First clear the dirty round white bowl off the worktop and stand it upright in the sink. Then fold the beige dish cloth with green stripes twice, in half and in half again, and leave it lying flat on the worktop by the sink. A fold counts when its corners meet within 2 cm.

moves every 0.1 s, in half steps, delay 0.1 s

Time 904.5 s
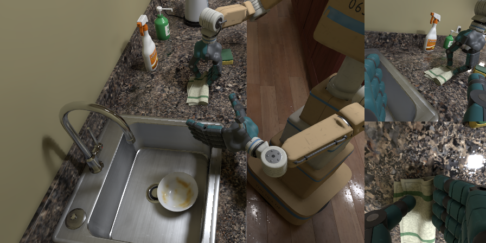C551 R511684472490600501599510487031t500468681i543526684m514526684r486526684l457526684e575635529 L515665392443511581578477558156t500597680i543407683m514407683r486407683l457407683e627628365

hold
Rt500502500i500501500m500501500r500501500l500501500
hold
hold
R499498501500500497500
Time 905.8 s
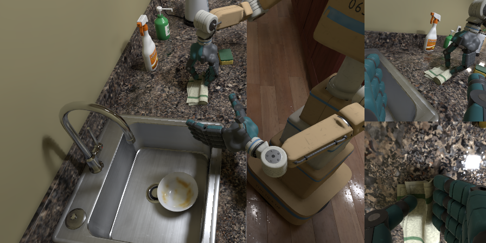C551 R508686473493600501599507487029t500471680i543525683m514525683r486525683l457525683e573635527 L515665392442511581578477558156t500597680i543407683m514407683r486407683l457407683e627628365

R501502499
R501502499
R501502499
R501504499
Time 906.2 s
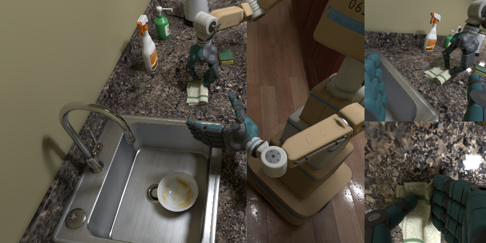C551 R507687473493600501599507487029t500471680i543525683m514525683r486525683l457525683e573636526 L515665392442511581578477558156t500597680i543407683m514407683r486407683l457407683e627628365

R503504500500500500500
R503496500i500500501
Rm500500501r500500501l500500501
hold
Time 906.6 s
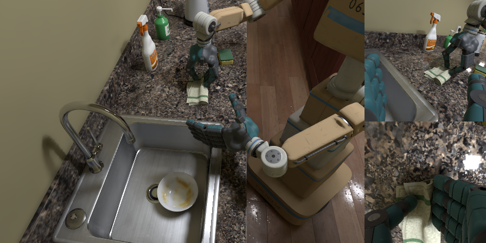C551 R507687473494600501599506487029t500471680i543525683m514525683r486525683l457525683e573636526 L515665392443511581578477558156t500597680i543407683m514407683r486407683l457407683e627628365

Rt500501500
hold
hold
R501502501500500497500
R501504501500500494500
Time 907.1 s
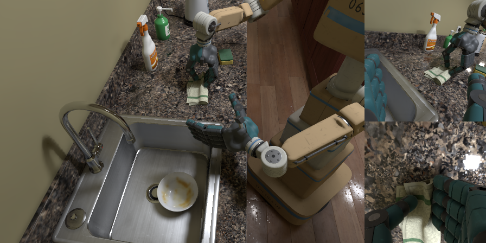C551 R507687473494600501599506487028t500472680i543525684m514525684r486525684l457525684e573636526 L515665392442511581578477558156t500597680i543407683m514407683r486407683l457407683e627628365

R501504501500500494500
R501504501498500496500
R503504503
hold
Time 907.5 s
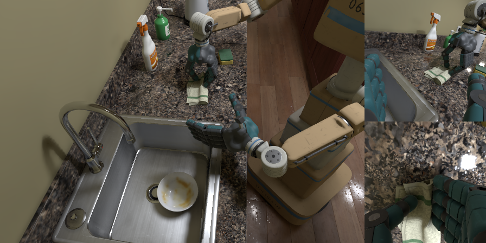C551 R507688473498600500599502487028t500472680i543525684m514525684r486525684l457525684e571635525 L515665392442511581578477558156t500597680i543407683m514407683r486407683l457407683e627628365

Rm500501500
Ri500501500r500501500l500501500
hold
Rm500501499r500501499l500501499
Rt500497500i500503500m500503500r500503500l500503500
R501504501500500503500t500496500i500504500m500504500r500504500l500504500
R500502503502500504500t500495500i500504500m500504500r500504500l500504500
R499502501502500504500t500492500i500506500m500506500r500506500l500506500
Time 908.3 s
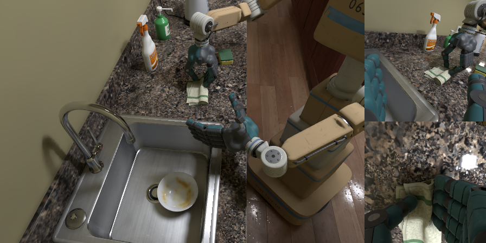C551 R506688473497600500599503488032t500471680i543528683m514528683r486528683l457528683e572635526 L515665392443511581578477558156t500597680i543407683m514407683r486407683l457407683e627628365

R499504501
R499504501t500490500i500508500m500508500r500508500l500508500
R499504501t500491500i500508500m500508500r500508500l500508500
Rt500492500
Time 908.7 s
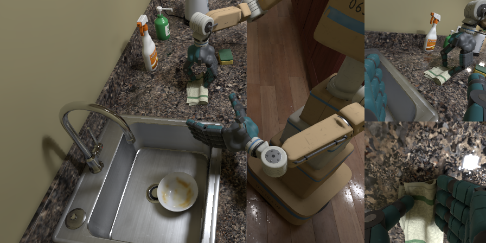C551 R505688473496600500599504488046t500462680i543534683m514534683r486534683l457534683e571635525 L515665392443511581578477558156t500597680i543407683m514407683r486407683l457407683e627628365

Rt500498501
Rt500503500i500501501m500501501r500501501l500501501
Rt500510498i500497500m500497500r500497500l500497500
Rt500516497i500494500m500494500r500494500l500494500
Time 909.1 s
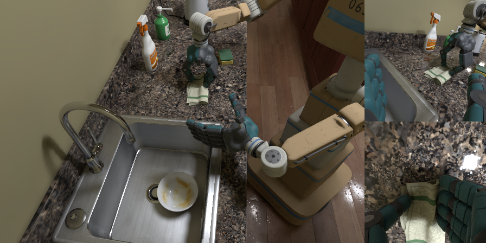C551 R505688473496600500599504488049t500461680i543536683m514536683r486536683l457536683e571635525 L515665392443511581578477558156t500597680i543407683m514407683r486407683l457407683e627628365

Rt500516496i500494499m500494499r500494499l500494499
R501502501t500510498
Rt500504499i500496500m500496500r500496500l500496500
Rt500499501i500498501m500498501r500498501l500498501
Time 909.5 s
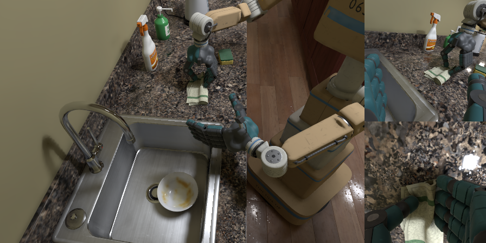C551 R505688473496600500599504488029t500475677i543530682m514530682r486530682l457530682e571635525 L515665392442511581578477558156t500597680i543407683m514407683r486407683l457407683e627628365

Rt500497502
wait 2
Rt500498501
R504502501500502500500
R507502501t500498501
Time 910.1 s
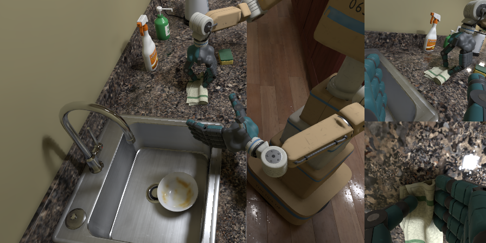C551 R505688473496600500599504488031t500472679i543529683m514529683r486529683l457529683e571635525 L515665392442511581578477558156t500597680i543407683m514407683r486407683l457407683e627628365

R510502501500500497500
R510502501501500496500
R507502501500500497500
hold
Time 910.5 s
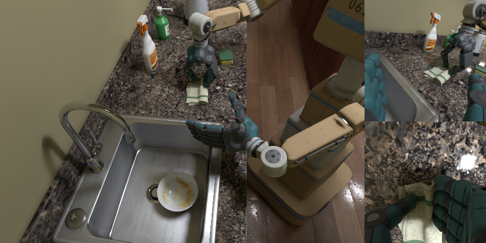C551 R506688473499600500599501487031t500471680i543528683m514528683r486528683l457528683e571635525 L515665392442511581578477558156t500597680i543407683m514407683r486407683l457407683e627628365

hold
hold
R504502501500500497500
R504502501501500496500
R504502501501500496500
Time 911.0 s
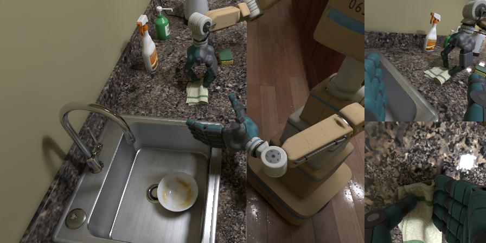C551 R506688473501600499599499487032t500470680i543528683m514528683r486528683l457528683e570634524 L515665392442511581578477558156t500597680i543407683m514407683r486407683l457407683e627628365

R503502503
R501502501t500498500i500501501m500501501r500501501l500501501
R499502501t500496501i500502501m500502501r500502501l500502501
R499502501t500492501i500506501m500506501r500506501l500506501
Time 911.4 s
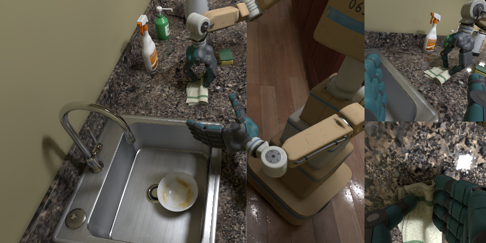C551 R506688473502600500599498488032t500471680i543528683m514528683r486528683l457528683e569634524 L515665392442511581578477558156t500597680i543407683m514407683r486407683l457407683e627628365

R497502503t500495500i500503500m500503500r500503500l500503500
R496502502t500489500i500508500m500508500r500508500l500508500
R497502500t500489500i500508500m500508500r500508500l500508500
Rt500488501i500508500m500508500r500508500l500508500
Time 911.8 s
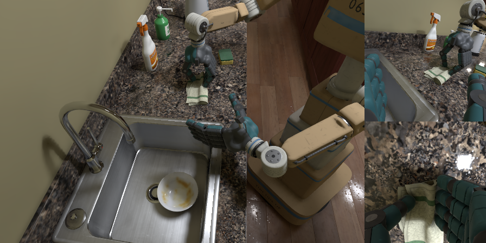C551 R505688473502600500599498488040t500467680i543532683m514532683r486532683l457532683e569633523 L515665392442511581578477558156t500597680i543407683m514407683r486407683l457407683e627628365

Rt500490501
Rt500492501i500501500m500501500r500501500l500503500
Rt500496500l500502500
Rt500501500l500499500
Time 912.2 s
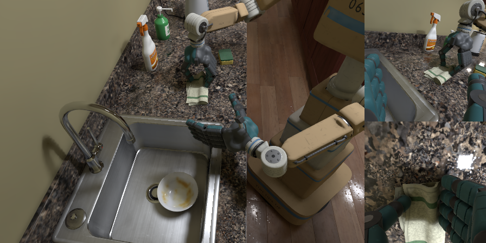C551 R504688473502600500599498488055t500459680i543539683m514539683r486539683l457539683e569634523 L515665392443511581578477558156t500597680i543407683m514407683r486407683l457407683e627628365

hold
R503500503500502500500t500502500
R503494503500502503500
R503488503500500506500
R506482503502500507500
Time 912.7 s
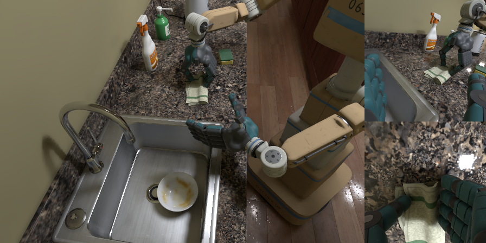C551 R504688473499600500599501487053t500460680i543539683m514539683r486539683l457539683e569634525 L515665392443511581578477558156t500597680i543407683m514407683r486407683l457407683e627628365

R507480501502500507500
R508484500500498506500
R511488497
R511492494500498503500t500501500i500498500m500498500r500498500l500498500
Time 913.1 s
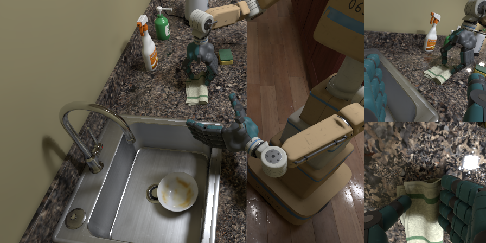C551 R505685473495600500599505488053t500460680i543539683m514539683r486539683l457539683e570633526 L515665392443511581578477558156t500597680i543407683m514407683r486407683l457407683e627628365

R511494494502498504500t500507500i500492500m500492500r500492500l500492500
R511494497502498504500t500502500i500498500m500498500r500498500l500498500
R511494497499500504500
R513494495499498504500t500501500i500498500m500498500r500498500l500498500
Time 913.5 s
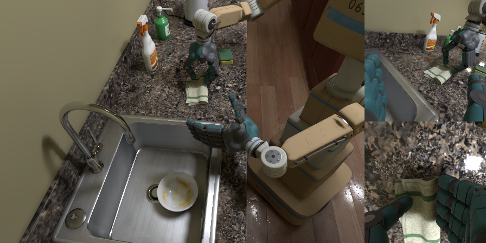C551 R507684472492600501599508489046t500463680i543535683m514535683r486535683l457535683e572634526 L515665392443511581578477558156t500597680i543407683m514407683r486407683l457407683e627628365

R511492494502498504500t500507500i500491500m500491500r500491500l500491500
R511494494502498504500t500511500i500488500m500488500r500488500l500488500
R511494497t500511500i500489500m500489500r500489500l500489500
R508496500t500500501i500501500m500501500r500501500l500501500
